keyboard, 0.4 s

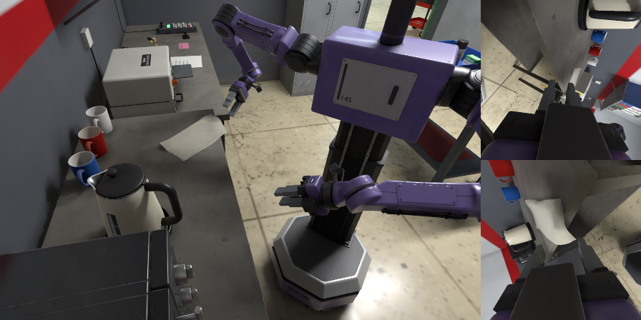R -47 674 1114, -48 50 -72, 27 86 42, 67. L 117 597 531, -76 50 41, -44 -86 24, 24. Camera 1613, 0 66 75, 100 0 0

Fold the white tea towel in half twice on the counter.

R> d4 f29 w4 k8 e3 j6
